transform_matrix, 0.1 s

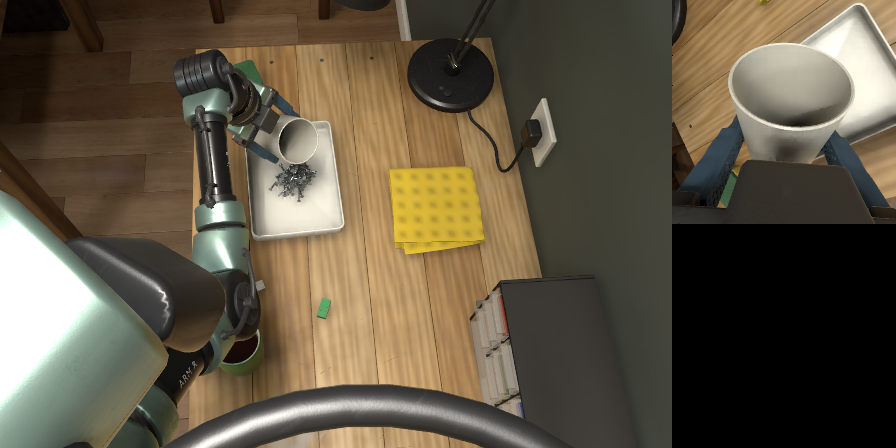R 570 263 127, 39 -15 -91, -91 -19 -36, 65. Camera 193 -147 1027, 32 25 -91, 65 -76 3
matrix: 0.116 -0.915 0.387 0.570 -0.972 -0.185 -0.146 0.263 0.205 -0.359 -0.911 0.127; gripper: 0.065

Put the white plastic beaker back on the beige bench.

matrix: 0.132 -0.911 0.392 0.568 -0.966 -0.206 -0.153 0.253 0.220 -0.358 -0.907 0.129; gripper: 0.056
